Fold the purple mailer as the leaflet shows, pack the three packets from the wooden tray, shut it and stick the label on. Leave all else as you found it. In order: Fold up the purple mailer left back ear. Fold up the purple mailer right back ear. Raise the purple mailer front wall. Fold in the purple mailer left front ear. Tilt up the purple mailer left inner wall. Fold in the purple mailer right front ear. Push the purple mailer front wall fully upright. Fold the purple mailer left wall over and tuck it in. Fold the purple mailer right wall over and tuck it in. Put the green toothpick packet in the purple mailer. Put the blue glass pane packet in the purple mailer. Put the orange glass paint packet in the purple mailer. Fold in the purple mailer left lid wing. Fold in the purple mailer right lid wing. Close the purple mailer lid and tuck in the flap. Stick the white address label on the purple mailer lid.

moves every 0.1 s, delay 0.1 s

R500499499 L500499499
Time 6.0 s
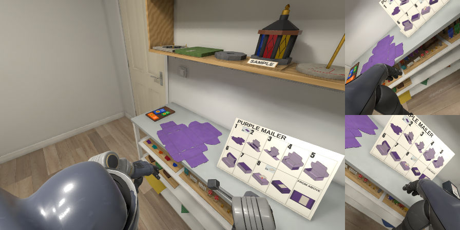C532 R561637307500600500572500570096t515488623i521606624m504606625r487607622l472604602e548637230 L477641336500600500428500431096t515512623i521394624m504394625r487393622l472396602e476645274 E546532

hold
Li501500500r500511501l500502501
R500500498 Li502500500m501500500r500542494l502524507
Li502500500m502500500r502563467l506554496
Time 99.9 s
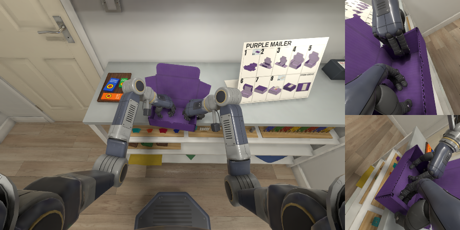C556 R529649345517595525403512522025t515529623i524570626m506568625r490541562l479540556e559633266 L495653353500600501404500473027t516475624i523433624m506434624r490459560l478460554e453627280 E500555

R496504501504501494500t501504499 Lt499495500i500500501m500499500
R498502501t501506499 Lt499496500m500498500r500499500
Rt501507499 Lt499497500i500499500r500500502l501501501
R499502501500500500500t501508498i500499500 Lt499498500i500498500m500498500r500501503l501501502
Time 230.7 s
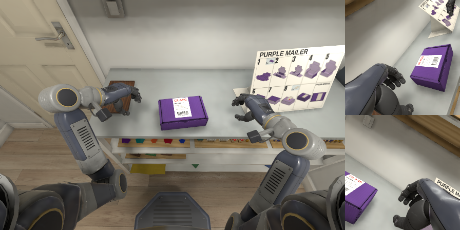C556 R566615331480586547490450586031t515523624i521570625m504570626r487570621l472572609e553636235 L466612334520597516444524421047t515485624i521422625m504422625r488421622l472420609e453632267 E500555

done
